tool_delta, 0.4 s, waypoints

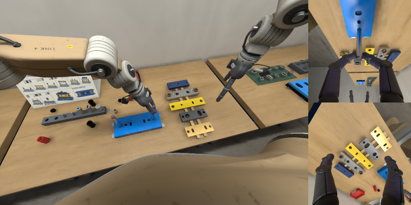R 321 365 322, 0 100 0, -53 0 -85, 126, tips 0 -74 146, 0 74 147. L -2 426 256, 40 91 8, -22 1 97, 12, tips 0 14 145, 0 -15 146. Base. Head -13 56. Camera 599, 0 83 55, 100 0 0

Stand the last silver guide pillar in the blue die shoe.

R500500500500500500500t500500500i500500500 L502500504500500500489t500483492i500525488 B500500500
